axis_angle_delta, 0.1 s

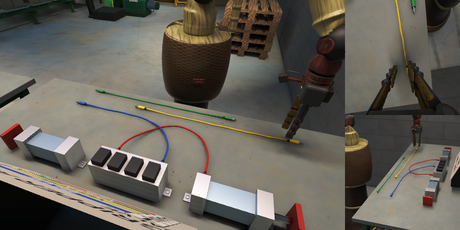R 617 245 73, 0 -1 -100, -89 46 0, 32. Camera 1090 -160 518, -78 3 -63, 3 100 2

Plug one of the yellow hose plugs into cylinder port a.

position: -0.7 1.8 -1.6; rotation: 0.10 0.03 0.99 6.2
